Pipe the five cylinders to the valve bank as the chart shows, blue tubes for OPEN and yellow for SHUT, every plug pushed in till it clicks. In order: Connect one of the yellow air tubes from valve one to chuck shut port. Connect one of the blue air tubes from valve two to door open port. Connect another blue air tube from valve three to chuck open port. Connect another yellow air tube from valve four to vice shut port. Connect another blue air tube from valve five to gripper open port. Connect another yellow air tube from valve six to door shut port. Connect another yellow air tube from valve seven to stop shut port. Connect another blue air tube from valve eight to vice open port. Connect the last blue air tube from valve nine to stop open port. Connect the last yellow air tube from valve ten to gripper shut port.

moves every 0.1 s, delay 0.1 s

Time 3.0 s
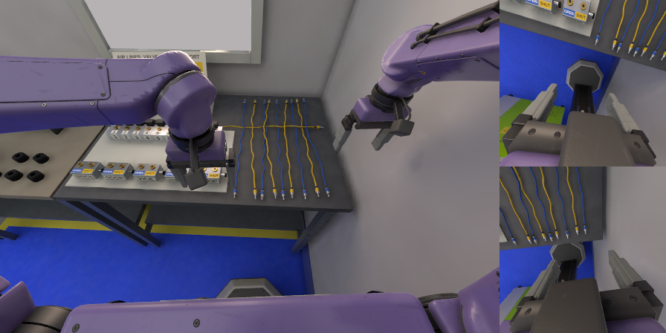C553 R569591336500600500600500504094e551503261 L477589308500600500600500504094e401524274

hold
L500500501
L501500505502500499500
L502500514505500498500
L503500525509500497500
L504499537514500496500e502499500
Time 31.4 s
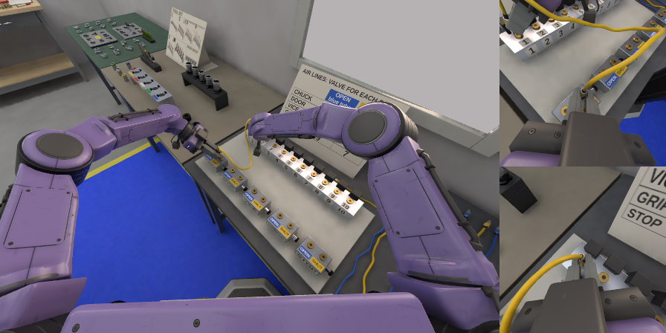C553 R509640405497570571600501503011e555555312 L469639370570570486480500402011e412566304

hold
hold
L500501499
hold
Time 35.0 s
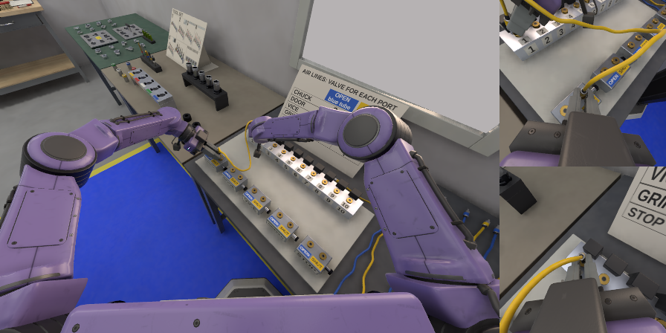C553 R509642407497568573600501503011e554558313 L469641371571569488481502402011e413568305

hold
hold
hold
R500511501 L501508499
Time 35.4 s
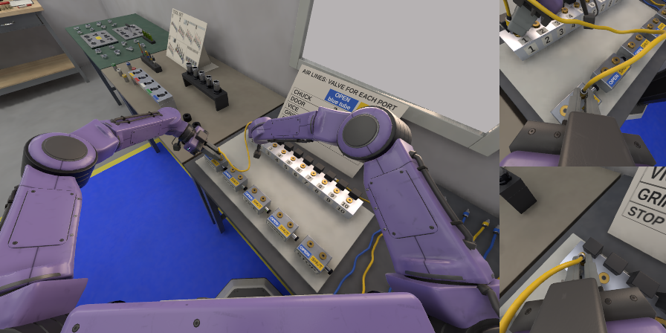C553 R509642407497568573600501503011e554558313 L469641371571569488481502402011e413568305

R500509502 L500505499
R500506502 L500503499
R500503502 L501501499
L501500499
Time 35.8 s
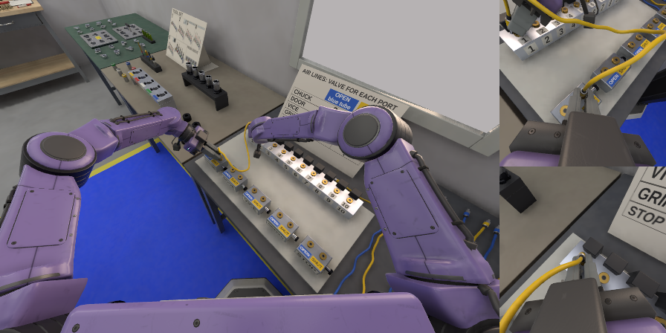C553 R509642406497569572600501503011e554557313 L469641370571570487481501402011e412567304

hold
R501503501
hold
hold
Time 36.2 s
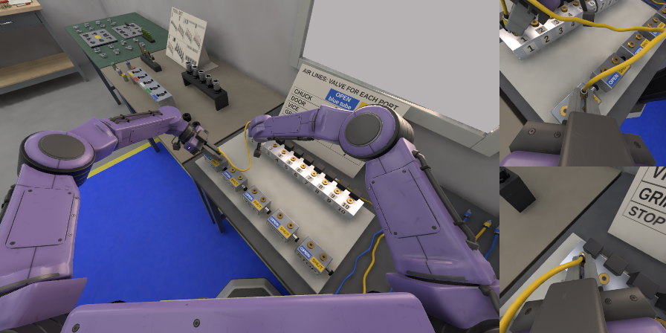C553 R509641406497570571600501503011e555557312 L469641370570570487481501402011e413566304

R501503500499500500514 L500500499
R500503500499500500508
R504503501
R503501501
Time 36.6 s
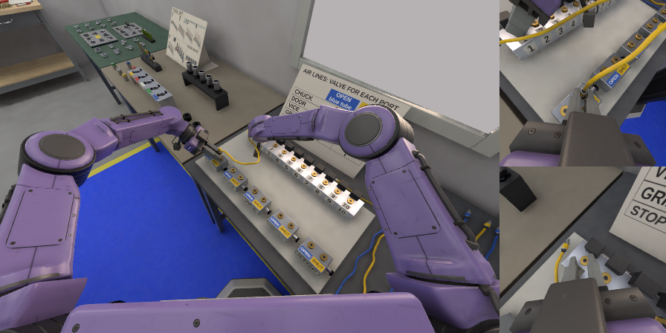C553 R509642406497570571600501503020e555557312 L470641370570570487481501402011e413566304

R502496501
R502494501
R502492501
hold
